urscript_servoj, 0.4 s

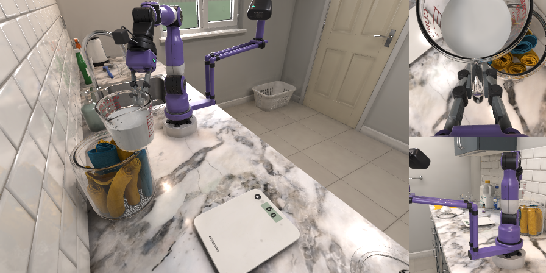R joints 36 -20 111 -1 53 0, 256 -184 286, 48 -34 -81, -58 -82 0, 8. Camera 742 -251 498, -73 37 -58, 47 88 -3
servoj([0.6322, -0.3553, 1.9361, -0.0165, 0.9333, 0.0000])
rq_move(232)

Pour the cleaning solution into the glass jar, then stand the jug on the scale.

servoj([0.5103, -0.2620, 1.8690, -0.0077, 0.8741, -0.0022])
rq_move(255)
